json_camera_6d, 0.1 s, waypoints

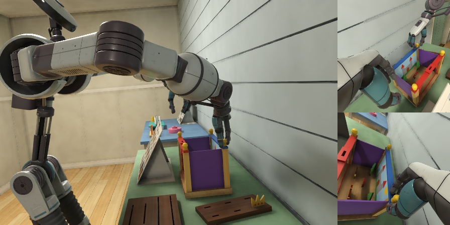R 226 122 1130, 9 99 10, 38 -13 92, 29, tips 21 33 153, 30 83 154, 6 83 154. L 53 -14 1450, -4 99 -16, -91 4 41, 38, tips 21 -29 153, 30 -87 154, 6 -87 155. Base. Camera 1252, -9 -99 -11
{"right": {"position": [0.226, 0.122, 1.130], "rotation": [-0.921, 0.042, 0.388, 0.380, -0.131, 0.916], "gripper": 0.029, "thumb": [0.021, 0.033, 0.153], "index": [0.030, 0.083, 0.154], "middle": [0.006, 0.083, 0.154]}, "left": {"position": [0.053, -0.014, 1.450], "rotation": [-0.414, -0.161, -0.896, -0.910, 0.035, 0.414], "gripper": 0.038, "thumb": [0.021, -0.029, 0.153], "index": [0.030, -0.087, 0.154], "middle": [0.006, -0.087, 0.155]}, "base": [0.000, 0.000, 0.000]}

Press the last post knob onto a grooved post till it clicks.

{"right": {"position": [0.226, 0.122, 1.130], "rotation": [-0.920, 0.042, 0.389, 0.381, -0.130, 0.916], "gripper": 0.030, "thumb": [0.021, 0.033, 0.153], "index": [0.030, 0.084, 0.154], "middle": [0.005, 0.083, 0.154]}, "left": {"position": [0.054, -0.015, 1.450], "rotation": [-0.407, -0.159, -0.899, -0.913, 0.035, 0.407], "gripper": 0.039, "thumb": [0.021, -0.029, 0.153], "index": [0.030, -0.087, 0.154], "middle": [0.006, -0.087, 0.155]}, "base": [0.000, 0.000, 0.000]}
